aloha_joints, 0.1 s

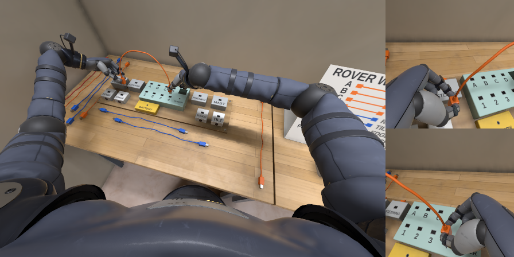R joints 76 15 -86 94 41 -57 119, 570 140 883, 1 71 -71, 97 -18 -17, 3, tips 15 34 124, 16 59 126, 7 45 62, -10 43 56, -22 41 51. L joints 50 43 -12 53 85 -89 -3, 612 383 877, -25 -68 -69, -97 19 16, 3, tips 16 -35 124, 17 -60 125, 7 -45 63, -10 -43 56, -22 -41 51. Torso joints 603. Base. Camera 117 7 1298, 51 4 -86, 8 -100 0
[0.873, 0.742, -0.215, 0.926, 1.480, -1.554, -0.047, 0.03, 0.016, -0.035, 0.124, 0.017, -0.060, 0.125, 0.007, -0.045, 0.063, -0.010, -0.043, 0.056, -0.022, -0.041, 0.051, 1.332, 0.260, -1.509, 1.646, 0.714, -0.989, 2.085, 0.03, 0.015, 0.034, 0.124, 0.016, 0.059, 0.126, 0.007, 0.045, 0.062, -0.010, 0.043, 0.056, -0.022, 0.041, 0.051, 0.603, 0.000, 0.000, 0.000]

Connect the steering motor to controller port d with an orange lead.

[0.911, 0.669, -0.222, 0.825, 1.460, -1.466, -0.152, 0.00, 0.018, -0.050, 0.119, 0.019, -0.045, 0.120, 0.007, -0.045, 0.063, -0.011, -0.043, 0.055, -0.021, -0.041, 0.051, 1.309, 0.216, -1.533, 1.505, 0.625, -0.893, 2.040, 0.00, 0.017, 0.050, 0.118, 0.019, 0.042, 0.119, 0.007, 0.045, 0.062, -0.010, 0.043, 0.055, -0.021, 0.041, 0.051, 0.603, 0.000, 0.000, 0.000]
